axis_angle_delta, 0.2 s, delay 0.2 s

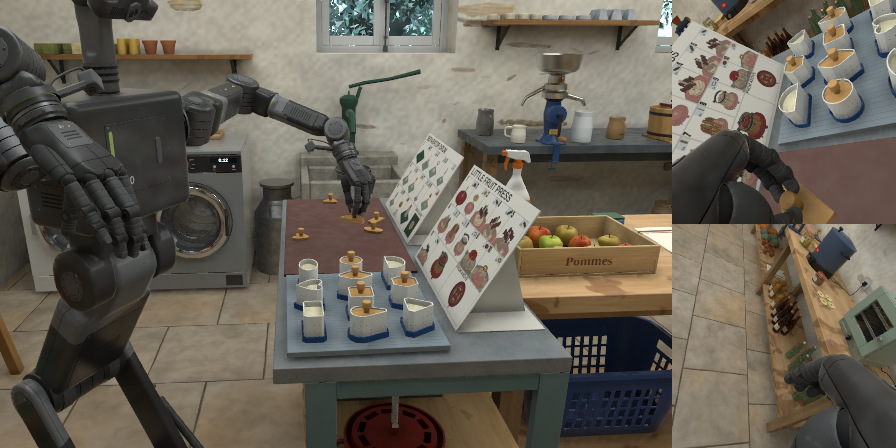R 369 -360 363, 0 0 -100, 100 0 0, 96, tips 15 -12 123, 21 106 124, 4 106 125, -13 107 122, -28 104 102. L 289 531 142, 1 -1 -100, -88 48 -1, 10, tips 16 -35 124, 24 -60 125, 7 -60 125, -10 -43 56, -22 -42 51. Base. Camera 902 -796 587, -43 85 -32, 89 45 0

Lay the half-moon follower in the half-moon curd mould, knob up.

right position: 0.0 0.0 0.0
left position: 5.7 -4.5 0.6; rotation: -0.05 -0.01 -1.00 17.4; gripper: 0.0; thumb: 0.1 -0.7 -0.2; index: -0.1 0.6 -0.2; middle: -0.1 0.4 -0.1; ring: 0.0 0.0 0.0; little: 0.0 0.0 0.0
base: 0.0 0.0 0.0
